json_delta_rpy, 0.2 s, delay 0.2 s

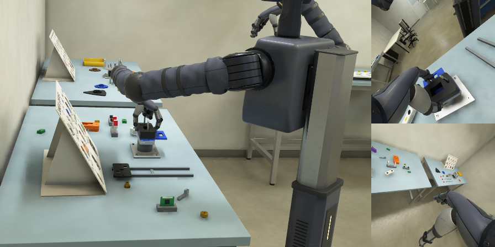R 376 -458 1293, 0 0 -100, 100 0 0, 96, tips 15 -12 123, 21 106 124, 4 106 125, -13 107 122, -28 104 102. L 554 55 947, 2 0 -100, 66 75 1, 52, tips 16 -13 125, 24 -80 125, 7 -80 126, -10 -43 56, -22 -42 51. Base. Camera -668 1478 1490, 57 -78 -27, -79 -61 8

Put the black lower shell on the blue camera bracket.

{"left": {"grip": 0.66, "thumb": {"thumb_x": 0.0, "thumb_y": 5.7, "thumb_z": 0.1}, "index": {"index_x": 0.1, "index_y": -3.3, "index_z": 0.1}, "middle": {"middle_x": 0.0, "middle_y": -3.1, "middle_z": 0.1}, "ring": {"ring_x": 0.2, "ring_y": 1.3, "ring_z": 2.2}, "little": {"little_x": -0.4, "little_y": 0.9, "little_z": 1.0}}}
